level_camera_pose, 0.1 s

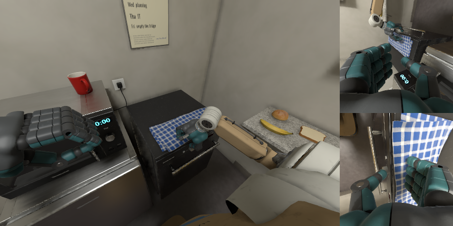R 110 557 438, -20 92 33, -49 -39 78, 55, tips 0 -42 180, 43 39 184, 14 39 184, -14 39 184, -43 39 184. L -236 264 205, 69 52 51, -38 86 -35, 26, tips 0 27 180, 43 -24 183, 14 -24 183, -14 -24 183, -43 -24 183. Head -31 39. Camera 604, 0 63 77, 100 0 0
R527639360480592533451461578055t500500500i500500500m500500500r500500500l500500500 L441566301569552551462586465026t500500500i500500500m500500500r500500500l500500500 E500500

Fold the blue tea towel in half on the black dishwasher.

R525642358480592533452461579055t500499500 Lm500499500
